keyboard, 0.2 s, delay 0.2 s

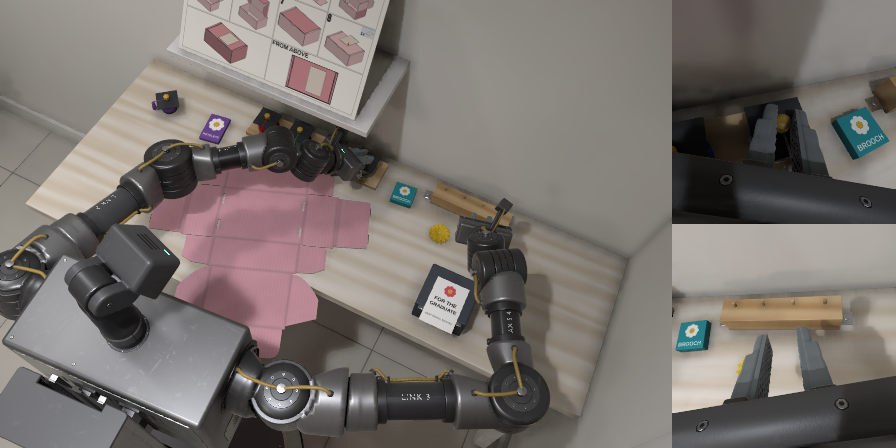R 360 1221 698, 19 64 74, 97 0 -25, 24. L 107 1282 913, 66 57 48, 59 0 -81, 14. Camera 2138, 2 87 49, 100 -3 0

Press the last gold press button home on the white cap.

L> f1 x14
